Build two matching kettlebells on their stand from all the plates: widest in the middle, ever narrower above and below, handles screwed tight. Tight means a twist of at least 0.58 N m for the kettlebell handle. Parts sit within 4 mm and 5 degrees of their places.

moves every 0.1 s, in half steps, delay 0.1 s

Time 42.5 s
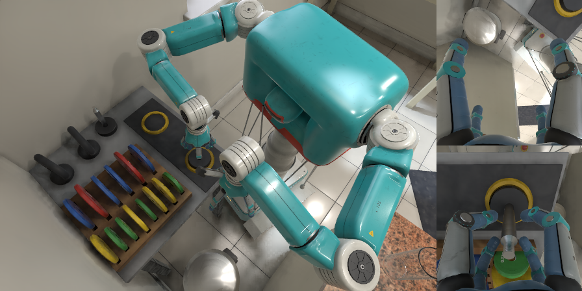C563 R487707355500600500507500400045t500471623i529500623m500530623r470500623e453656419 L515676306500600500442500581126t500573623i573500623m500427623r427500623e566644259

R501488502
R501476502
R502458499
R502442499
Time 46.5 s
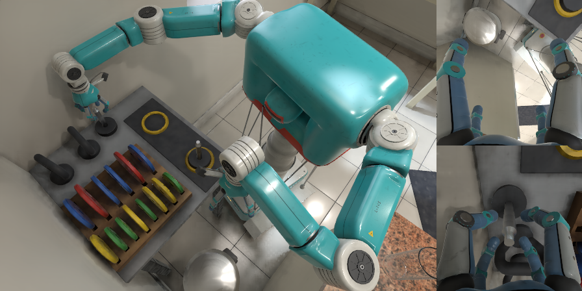C563 R392705391500600500507500400045t500471623i530500623m500530623r470500623e449649437 L515676306500600500442500581126t500573623i573500623m500427623r427500623e565645259

R503508501
hold
hold
hold
Rt500503500i496500500m500496500r503500500
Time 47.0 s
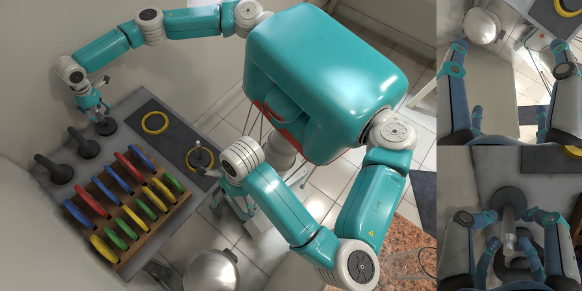C563 R392708391500600500507500400045t500471623i530500623m500530623r470500623e450651437 L515676306500600500442500581126t500573623i573500623m500427623r427500623e565645259

Rt500504500i495500500m500495500r504500500
Ri495500500r504500500
Rt500504500i495500500m500495500r504500500
Rt500504500i495500500m500495500r504500500
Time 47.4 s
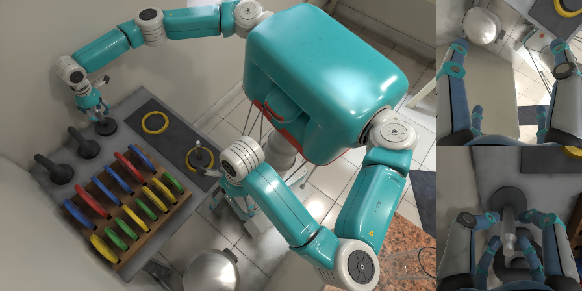C563 R392708391500600500507500400037t500474623i525500623m500525623r474500623e450651437 L515676306500600500442500581126t500573623i573500623m500427623r427500623e565645259

Rt500504500i495500500m500495500r504500500
Rt500504500i495500500m500495500r504500500
Rt500504500i495500500m500495500r504500500
Rt500504500i495500500m500495500r504500500
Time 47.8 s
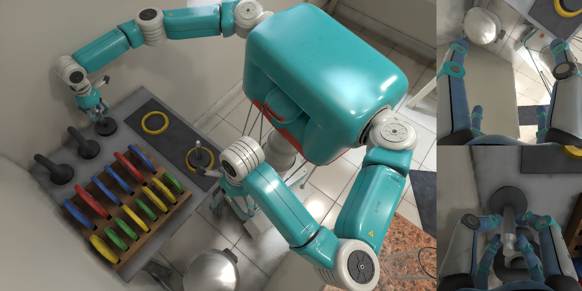C563 R392708391500600500507500400027t500479623i519500623m500520623r478500623e450651437 L515676306500600500442500581126t500573623i573500623m500427623r427500623e565645259

Rt500504500i495500500m500495500r504500500
Rt500504500i495500500m500495500r504500500
Rt500504500i495500500m500495500r504500500
Rt500504500i494500499m500500499r505500500
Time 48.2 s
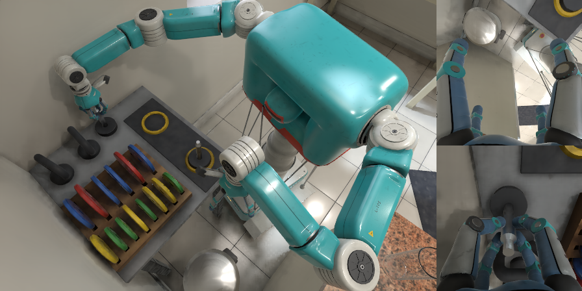C563 R392708391500600500507500400017t500484623i514500624m500515624r483500623e450651437 L515676306500600500442500581126t500573623i573500623m500427623r427500623e565645259

Rt500501500i497500499m500497499r501500500
Rt500509495i485500491m500483491r514500492
R500498500t500518489i473500481m500471481r527500482
Rt500523483i466500472m500465472r533500474
Rt500522484i467500473m500466473r532500476
Rt500522485
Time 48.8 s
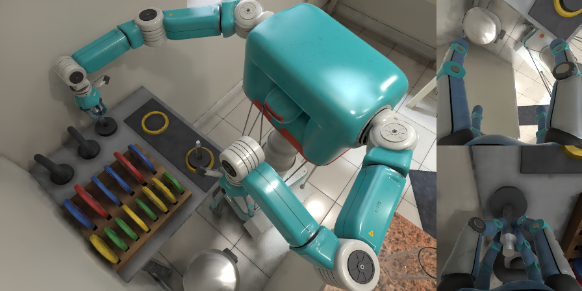C563 R392708391500600500507500400013t500487622i512500623m500513623r485500622e450651437 L515676306500600500442500581126t500573623i573500623m500427623r427500623e565645259

Rm500467474r531500477
Ri468500474
R501494502 Lt500496500i496500500m500504500r504500500
R501486502 L503500496499500503500t500488500i488500500m500512500r512500500e509494495
R503474501 L506504490499500507500t500488500i488500500m500512500r512500500
R504452500 L511512483498500513500t500490500i489500500m500511500r511500500
R510436497 L516520475494500519500t500494500i489500500m500511500r511500500e543508475
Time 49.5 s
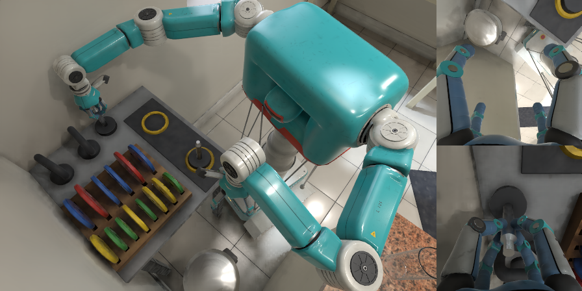C563 R392707391500600500507500400013t500487622i512500623m500513623r485500622e450650437 L515677305498600500442499581111t500562623i562500624m500438624r438500624e567644258

R522430490501500502500 L518524466494500526500t500495500i489500500m500511500r511500500
R539442484 L521528459493498529500t500495500i489500500m500511500r511500500
R559458475 L524530455494498531500t500494500i489500500m500511500r511500500
R577478470 L526532455493500533500t500493500i489500500m500511500r511500500
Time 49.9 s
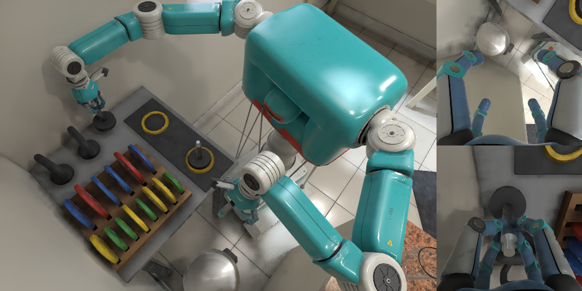C563 R396696389499600500507501400013t500487622i512500623m500513623r485500622e449645440 L518683297481598495442493581091t500555624i550500623m500450623r450500623e580647252

R581488470e503498526 L524532455492500532500t500492500i488500500m500512500r512500500
R582490472 L522530456494498531500t500491500i488500500m500512500r512500500
R582488472 L519526463495498528500t500491500i488500500m500512500r512500500
R584490471 L516522471493500522500t500489500i487500500m500513500r513500500
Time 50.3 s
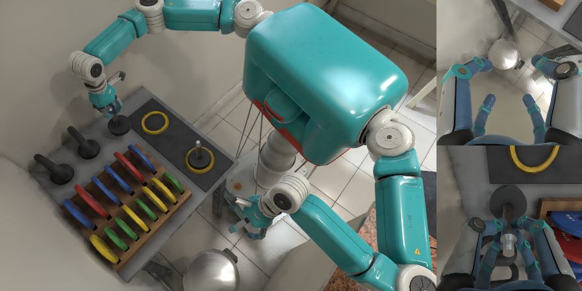C563 R413694383499600501507501400013t500487622i512500623m500513623r485500622e450645446 L522690287458590490444484581069t500545624i537500624m500463624r463500624e600652247

R584488471 L512514480496500514500t500488500i494500500m500506500r506500500
R583488474e500498496 L508506489498500510500t500487499i494500499m500506499r506500499
R583490474 L504502495t500496499i495500498m500506498r506500498
R583490474 L504500500t500490496i482500493m500518493r518500493
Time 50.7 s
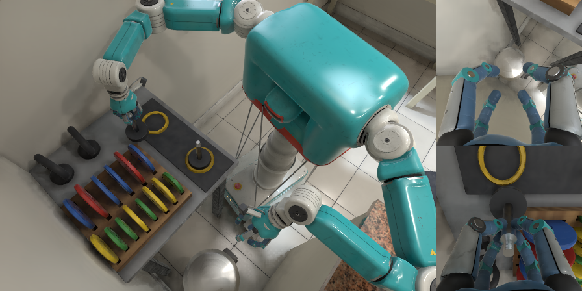C563 R431694376499600500506500400013t500487622i512500623m500513623r485500622e450646447 L523694282448584487446480582044t500531623i527500624m500473624r473500624e610653247

R578492476 Lt500497500i499500500m500501500r501500500
R567490478 L503496501t500491497i490500496m500509496r509500496
R549490485 Lt500501502i508500503m500492503r492500503
R531488490 Lt500499500i499500500m500500501r500500501
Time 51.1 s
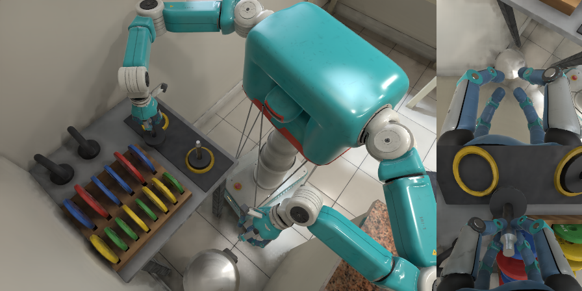C563 R447694371499600500507500400013t500487622i512500623m500513623r485500622e450647444 L524694282447584487446479582028t500524622i518500621m500482621r482500621e611653247

R516490496 Lt500502502i508500503m500492503r492500503
hold
hold
hold
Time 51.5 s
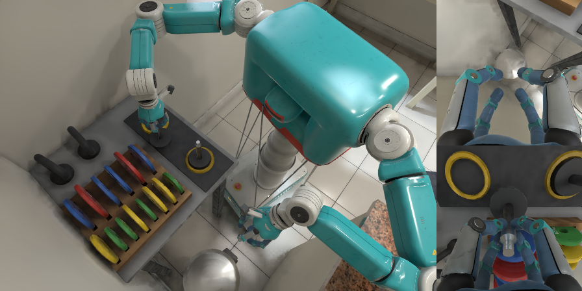C563 R451694370500600500507500400013t500487622i512500623m500513623r485500622e450648442 L524694282447584487446479582033t500524623i522500622m500478623r478500623e611653247

hold
hold
L504494503
hold
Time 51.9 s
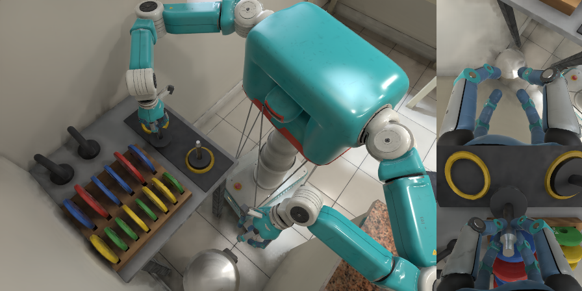C563 R451694370500600500507500400013t500487622i512500623m500513623r485500622e450648442 L524694282447584487446479582035t500524623i524500623m500476623r476500623e611653247

hold
hold
hold
R502488499 B500500498
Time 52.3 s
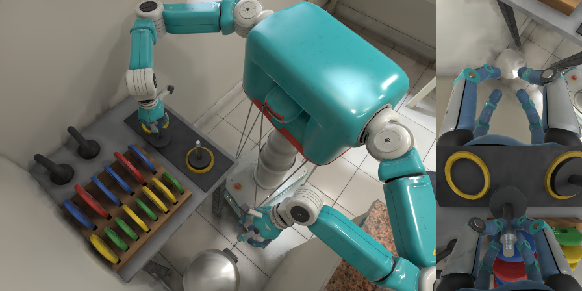C563 R451694370500600500507500400013t500487622i512500623m500513623r485500622e450648442 L524694282447584487446479582035t500524623i524500623m500476623r476500623e611653247

R503488496500498500500 L501496502 B500500497
R503490496 L497496504500502500500 B500500494
R503490496 L496498505 B500500491
R503490496 L495498507500502500500 B499500489
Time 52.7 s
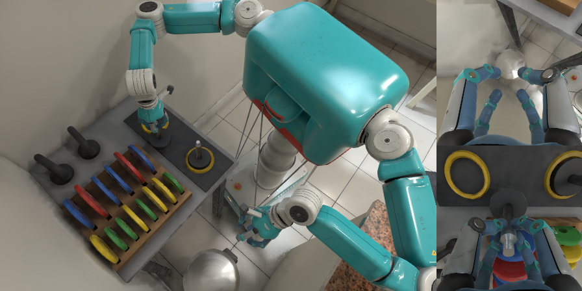C563 R451694370500600500507500400013t500487622i512500623m500513623r485500622e450648442 L523694282447584488447479582035t500524623i524500623m500476623r476500623e610653247

R503490494500498500500 L497496506 B499499488
R505490488500496500500 L497496506498502501500 B500499487
R504490482500496500500 L496498505 B500498486
R503490480498496501500 L496498505 B499498484
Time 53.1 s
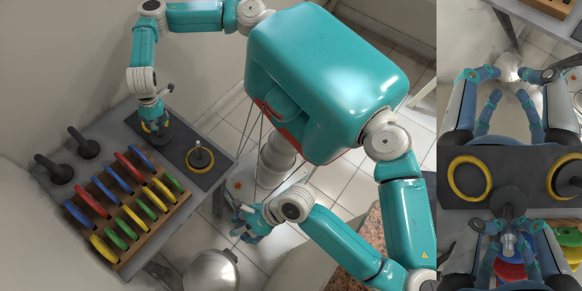C563 R451694372500600501505500400013t500487622i512500623m500513623r485500622e452648444 L518694285447584490451480585035t500524623i524500623m500476623r476500623e604654246

R503488480499494503500 L498496505 B499497483
R504488478501494502500e497494474 L499496507500502500500 B499496482
R502490474500494500500 L498496505 B499496481
R503490471500492500500 L496496505 B499495479
